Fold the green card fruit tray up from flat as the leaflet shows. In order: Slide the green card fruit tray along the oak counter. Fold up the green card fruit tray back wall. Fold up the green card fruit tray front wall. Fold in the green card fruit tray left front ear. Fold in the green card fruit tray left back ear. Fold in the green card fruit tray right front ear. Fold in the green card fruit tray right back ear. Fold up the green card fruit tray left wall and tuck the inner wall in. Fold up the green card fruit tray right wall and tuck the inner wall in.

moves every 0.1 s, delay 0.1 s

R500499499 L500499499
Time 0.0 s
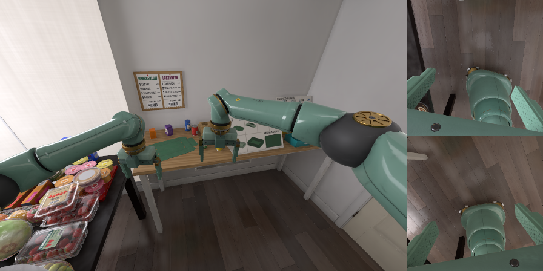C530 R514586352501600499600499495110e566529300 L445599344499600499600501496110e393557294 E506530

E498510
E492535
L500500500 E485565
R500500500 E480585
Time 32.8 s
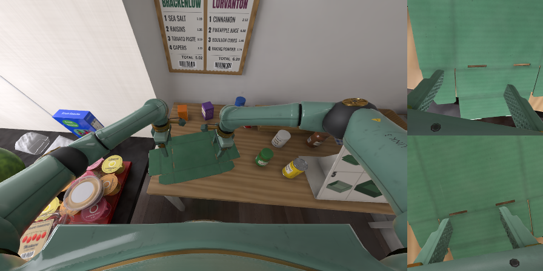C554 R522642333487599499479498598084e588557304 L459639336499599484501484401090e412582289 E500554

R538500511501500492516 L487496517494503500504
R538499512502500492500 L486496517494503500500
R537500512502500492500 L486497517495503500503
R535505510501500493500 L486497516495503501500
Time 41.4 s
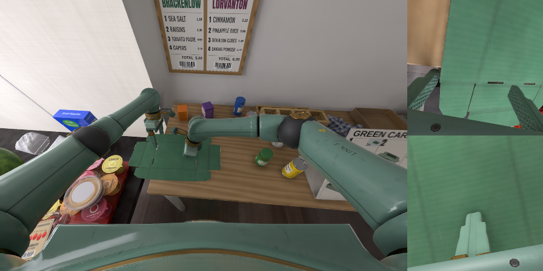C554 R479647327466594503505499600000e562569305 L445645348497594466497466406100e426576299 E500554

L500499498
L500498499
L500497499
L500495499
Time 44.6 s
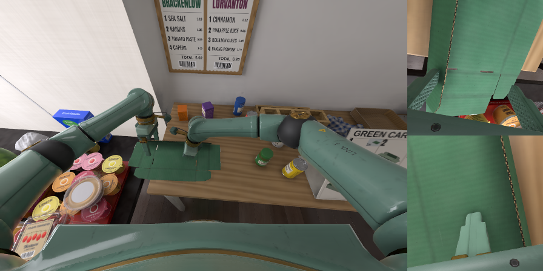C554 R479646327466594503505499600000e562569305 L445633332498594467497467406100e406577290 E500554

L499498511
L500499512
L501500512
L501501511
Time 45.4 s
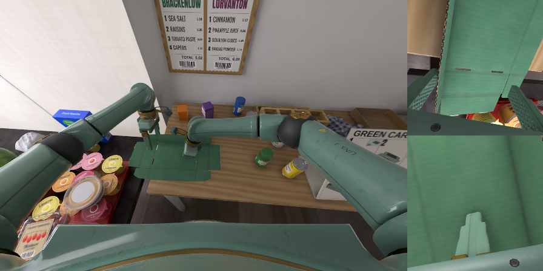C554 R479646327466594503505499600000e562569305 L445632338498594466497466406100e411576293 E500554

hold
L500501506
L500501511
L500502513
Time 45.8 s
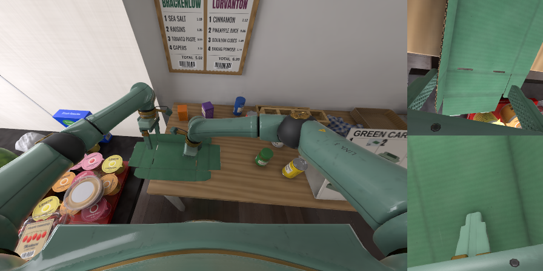C554 R479646327466594503505499600000e562569305 L445632340498594466497466406100e413575295 E500554

L500503511
L500503507
hold
hold
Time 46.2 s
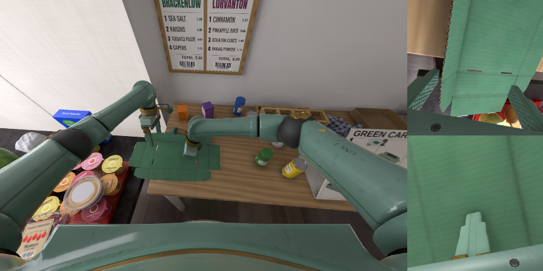C554 R479646327466594503505499600000e562569305 L445633343498594466497466406100e416575296 E500554

hold
L500500496
L499499490
L498498487
L498497486
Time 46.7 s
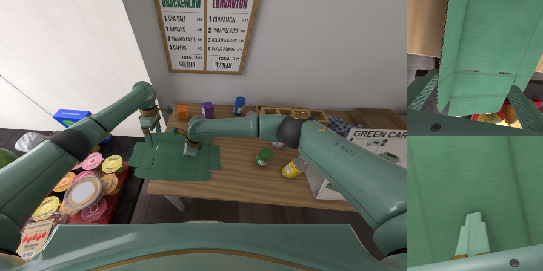C554 R479646327466594503505499600000e562569305 L445633340497594467497467406100e412576294 E500554

L499497487
L499499487
L499501488
L499503487
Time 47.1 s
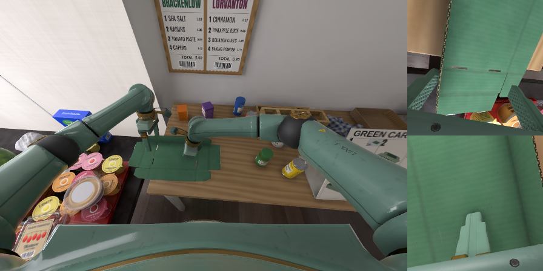C554 R479646327466594503505499600000e562569305 L445632335498594467497467406100e407576291 E500554

L499505488
L499506489
L500507491
L500508492
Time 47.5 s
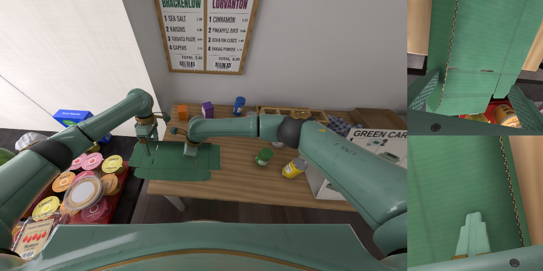C554 R479646327466594503505499600000e562569305 L445634330498594467497467406100e404578288 E500554

L500508493
L499507494
L499508495
L500509495
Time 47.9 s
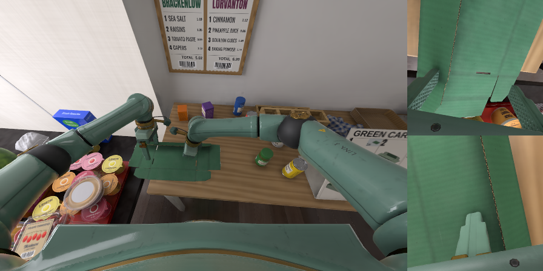C554 R479646327466594503505499600000e562569305 L445636327498595468497468405100e403579286 E500554

hold
hold
hold
hold
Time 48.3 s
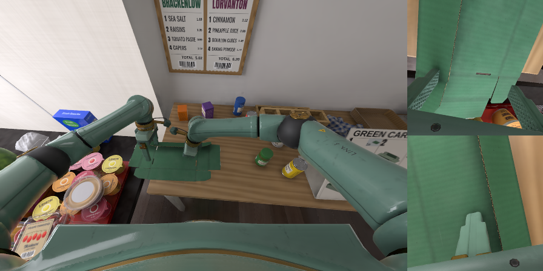C554 R479646327466594503505498600000e562569305 L445636327497595469497469405100e403579286 E500554

L500501500
L500497504e505500504
L501493508
L501491512
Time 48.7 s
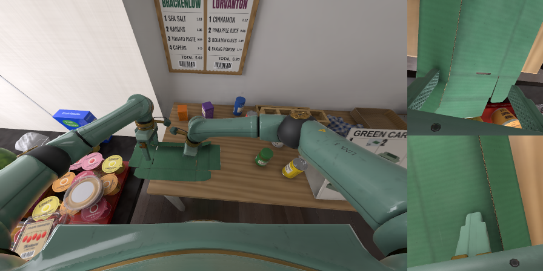C554 R479646327466594503505498600000e563569305 L445635328497595467497467406100e404579288 E500554

L501492515
L500494516
L500497516
L500499515
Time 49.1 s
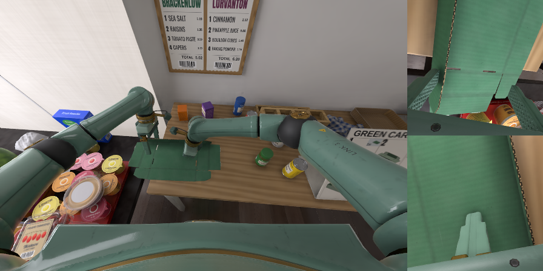C554 R479646327466594503505499600000e562569305 L445632334498594466497466406100e408576292 E500554

L500502514
L500504512
L500503508
hold
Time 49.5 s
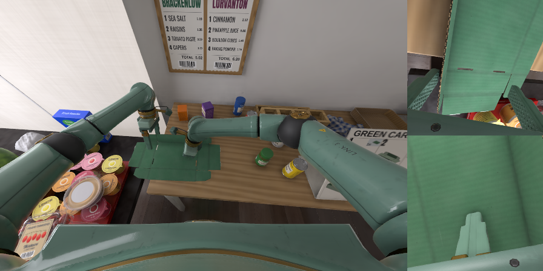C554 R479646327466594503505499600000e562569305 L445633339498594466497466406100e413576294 E500554

hold
hold
L499488504505500500500
L498478506509500499500
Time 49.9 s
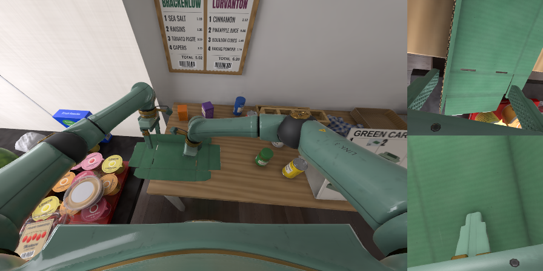C554 R479646327466594503505499600000e562569305 L445631340498595469497469405100e411575294 E500554

L497485494513500499500
L497499479515500499500
L496505472515500499500e468516463
L496506471515500499500
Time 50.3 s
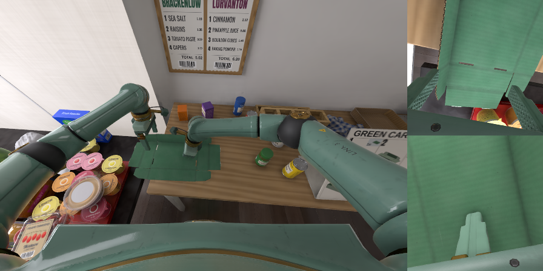C554 R479646327466594503505499600000e563569305 L444628334499600490496490401100e398578283 E500554

L497507472513500500500
L498507474512500499500
L498508475511500499500
L497508475511500500500
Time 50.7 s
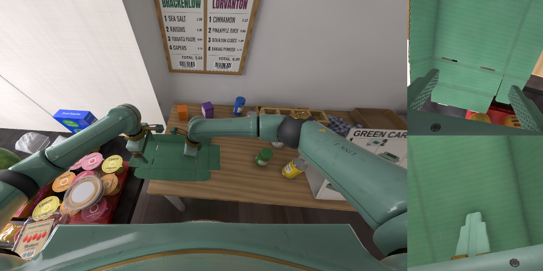C554 R479646327466594503505499600000e562569305 L443631322500599510497510401100e389582269 E500554

L496508475511500500500
L496508476511500499500
L498510482510500499500
L499512488508500500500
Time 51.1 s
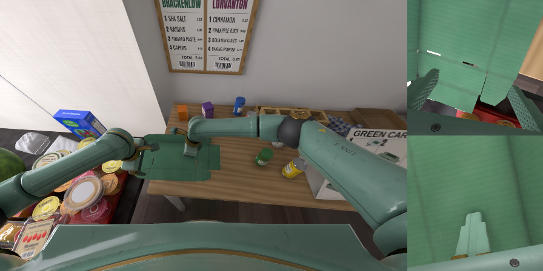C554 R479646327466594503505498600000e563569305 L442634312500596527497527404100e382582256 E500554

L499514490507501500500
L500514491506501499500
L500509494504500499500
hold
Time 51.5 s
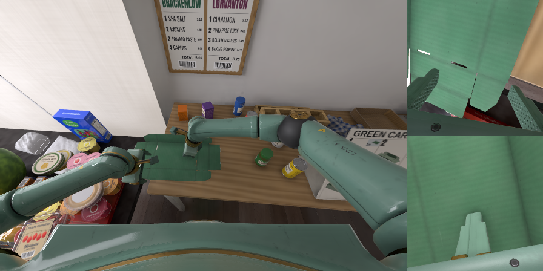C554 R479646327466594503505498600000e563569305 L442639308501594535497535406100e380582249 E500554

hold
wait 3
L500501501
hold
hold
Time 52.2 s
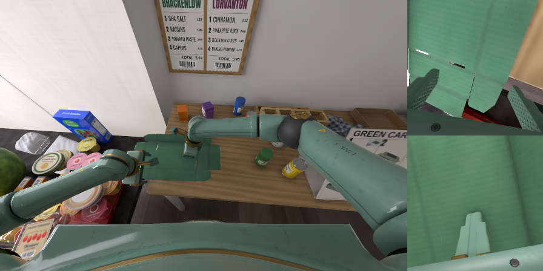C554 R479646327466594503505498600000e562569305 L442640308501594535497535406100e380583249 E500554

hold
L499506501
L499511501
L500513501
L500511502
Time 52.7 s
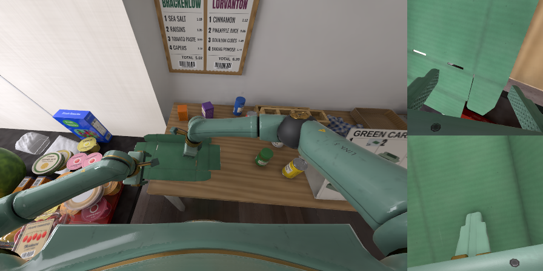C554 R479646327466594503505499600000e562569305 L442643308501594535497535406100e381584248 E500554

L501507505
L501503508
L501500507
L500499505
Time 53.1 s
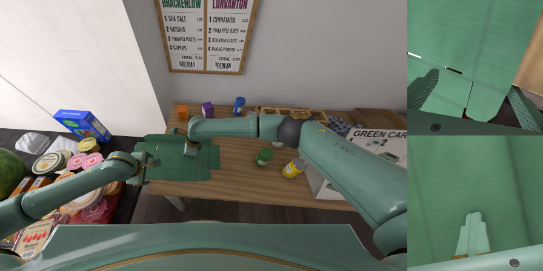C554 R479646327466594503505499600000e562569305 L442645310501594535497535406100e383585249 E500554

L499498503
L499496502
L499495502
L499494502
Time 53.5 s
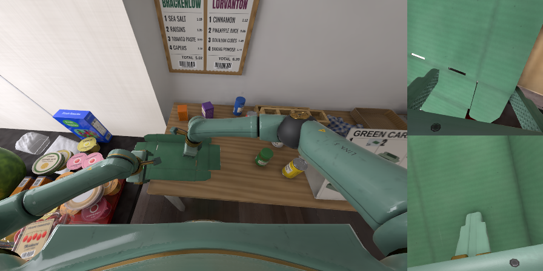C554 R479646327466594503505498600000e562569305 L442644311501594535497535406100e382585250 E500554

L499493503
L500492503
L500492503
L500491504
